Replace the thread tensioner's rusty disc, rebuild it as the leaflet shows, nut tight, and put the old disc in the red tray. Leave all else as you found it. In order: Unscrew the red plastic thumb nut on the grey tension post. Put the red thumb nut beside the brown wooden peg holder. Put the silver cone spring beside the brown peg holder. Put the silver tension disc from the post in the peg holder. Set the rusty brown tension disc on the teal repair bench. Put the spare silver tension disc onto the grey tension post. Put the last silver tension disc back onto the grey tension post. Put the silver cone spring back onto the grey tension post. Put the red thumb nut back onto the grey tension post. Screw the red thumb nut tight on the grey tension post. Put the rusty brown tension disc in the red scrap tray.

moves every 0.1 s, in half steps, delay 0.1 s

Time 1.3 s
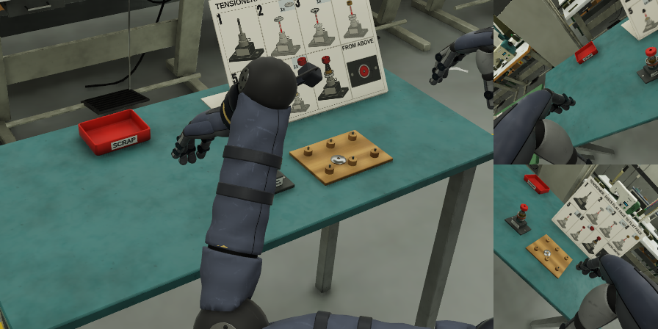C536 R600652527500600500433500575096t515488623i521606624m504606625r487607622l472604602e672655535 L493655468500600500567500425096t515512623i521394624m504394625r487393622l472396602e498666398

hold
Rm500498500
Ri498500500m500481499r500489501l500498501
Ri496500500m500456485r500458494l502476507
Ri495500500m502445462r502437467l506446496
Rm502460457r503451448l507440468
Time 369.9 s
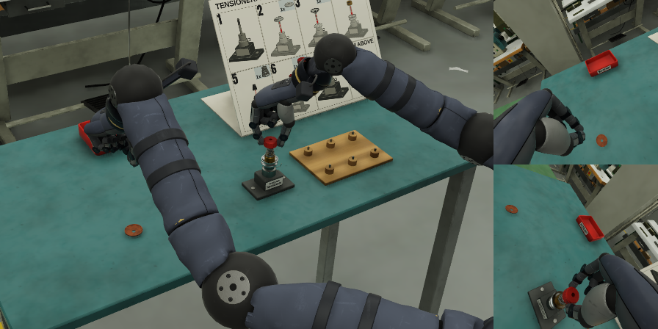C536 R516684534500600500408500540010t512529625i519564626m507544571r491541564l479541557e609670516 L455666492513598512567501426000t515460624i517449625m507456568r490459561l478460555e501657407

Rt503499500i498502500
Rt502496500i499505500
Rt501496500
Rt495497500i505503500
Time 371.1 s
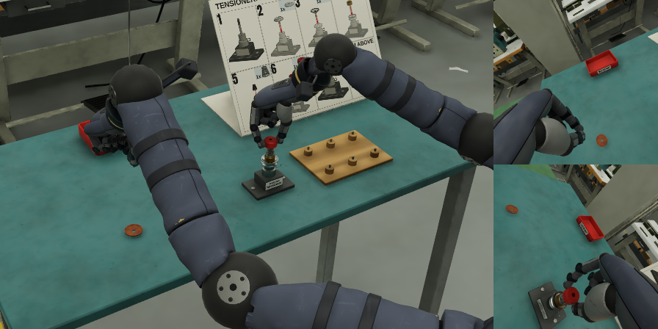C536 R516684534500600500408500540002t502535624i530559625m507544571r491541564l479541557e609670516 L455666492513598512567501426000t515460624i517449625m507456568r490459561l478460555e501657407

Ri496495499
Rt507504499i495495498
Rt508504499i494495498
Rt509504499i494495498
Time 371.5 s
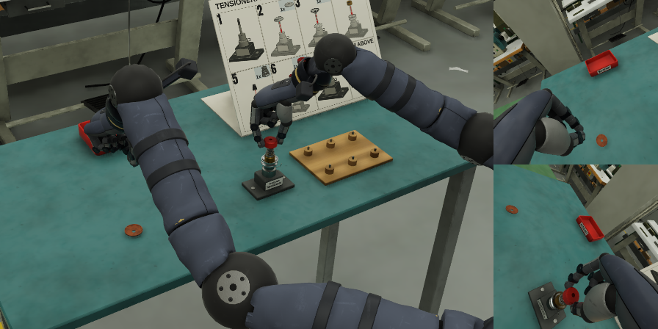C536 R515684534500600500408500540004t504533625i527560626m507544571r491541564l479541557e609670516 L455666492513598512567501426000t515460624i517449625m507456568r490459561l478460555e501657407

Rt509505499i494494498
Rt509506498
Ri497493498
Rt502499499i498501499
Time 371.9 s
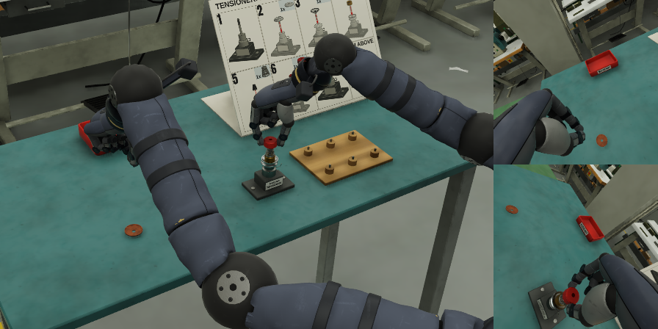C536 R515684534500600500408500540010t510529625i521563626m507544571r491541564l479541557e609670516 L455666492513598512567501426000t515460624i517449625m507456568r490459561l478460555e501657407

Rt500497500i500504500
R502500499t500496500i501505500
Rt497498500i503503500
Rt493501500i507499500
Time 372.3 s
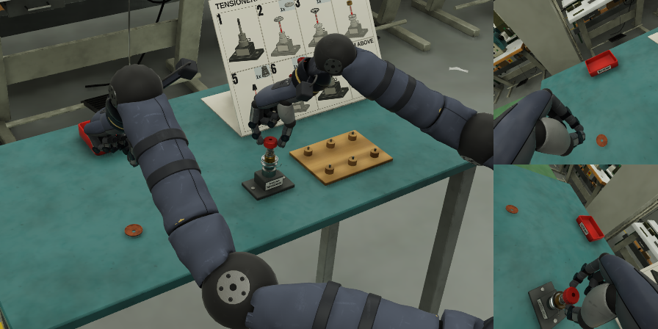C536 R516684534500600500408500540015t511526625i520567626m507544571r491541564l479541557e609670516 L455666492513598512567501426000t515460624i517449625m507456568r490459561l478460555e501657407

R500500500t489504500i510495500
Rt490506500i510494500
Rt495507500i504494499
Rt502508500i499493499
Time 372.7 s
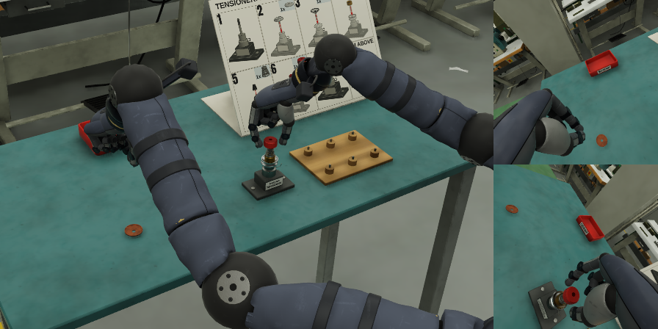C536 R516684534500600500408500540011t501528625i531564626m507544571r491541564l479541557e609670516 L455666492513598512567501426000t515460624i517449625m507456568r490459561l478460555e501657407

Rt507509499i495491498
Rt507508499i494491498
Rt507504500i496494499
hold
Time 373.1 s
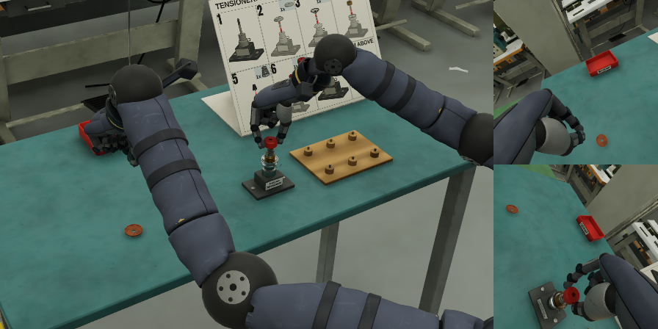C536 R516684534500600500408500540002t502535624i530559626m507544571r491541564l479541557e609670516 L455666492513598512567501426000t515460624i517449625m507456568r490459561l478460555e501657407

Ri497494498
Ri496494498
hold
Rt506505499
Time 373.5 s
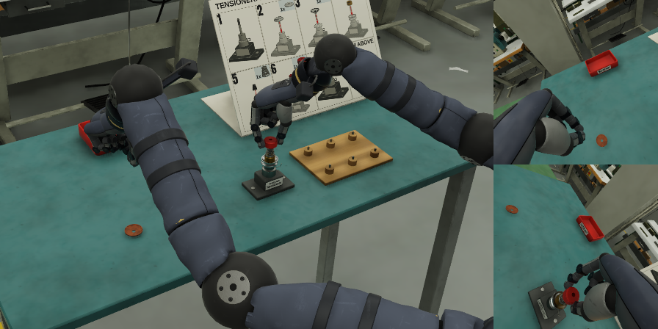C536 R516684534500600500408500540003t503534625i529559626m507544571r491541564l479541557e609670516 L455666492513598512567501426000t515460624i517449625m507456568r490459561l478460555e501657407

Ri497494498
hold
hold
Rt503505499i499495498
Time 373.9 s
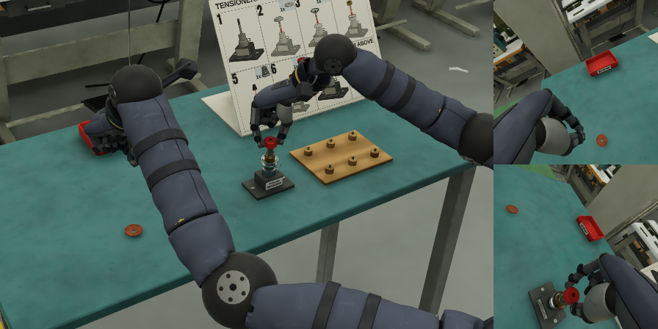C536 R516684534500600500408500540005t504533625i527560626m507544571r491541564l479541557e609670516 L455666492513598512567501426000t515460624i517449625m507456568r490459561l478460555e501657407

Rt499500500i502500499
Rt496497500i503503500
Rt499495500i501505500
Rt504494500i495506500
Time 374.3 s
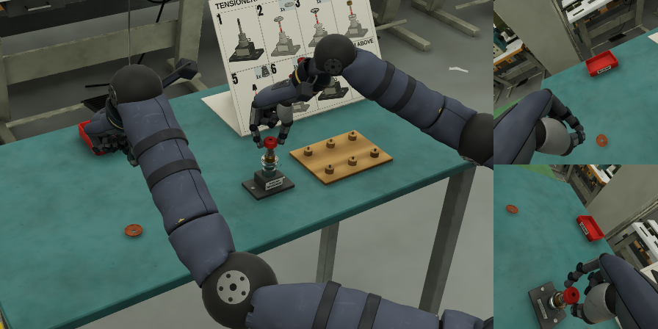C536 R516684534500600500408500540007t501531624i530562626m507544571r491541564l479541557e609670516 L455666492513598512567501426000t515460624i517449625m507456568r490459561l478460555e501657407

Rt511494500i490506500
Rt513495500i488504500
Rt499501500i501500500
Rt501500500i498501500m500500502r500500501
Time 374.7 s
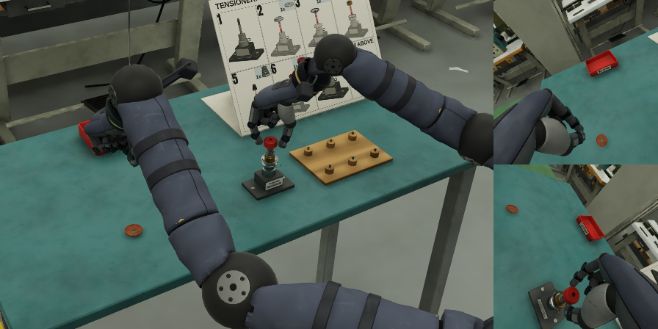C536 R516684534500600500408500540017t513524625i519569626m507544571r491541564l479541557e609670516 L455666492513598512567501426000t515460624i517449625m507456568r490459561l478460555e501657407

Rt503499500i496501500m499500503r499500502l500499502
hold
Rr500500501l500499502 Lt501492498i501508498m500500499r500500499
R499500498 Lm500500498r500499498l501499498
